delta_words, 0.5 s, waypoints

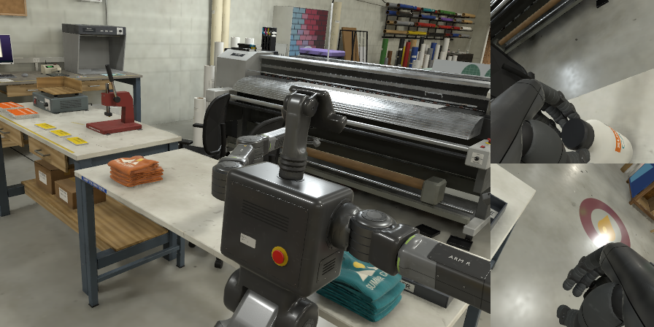R 743 546 975, 0 100 0, 78 0 62, 19, tips 15 30 124, 21 64 125, 4 64 126, -13 64 122, -28 66 109. L 281 624 1833, 0 100 0, -44 0 -90, 30, tips 15 -22 124, 21 -69 125, 4 -65 125, -13 -61 122, -27 -62 109. Base. Camera 778, 2 31 95, 100 -6 0

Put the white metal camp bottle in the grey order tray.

R right 0t500500500i500500500m500500500r500500500l500500500 L left 1 up 35 tipaway 0 close 15t501482496i499512497m500506498r500500500l500499500 B500500500
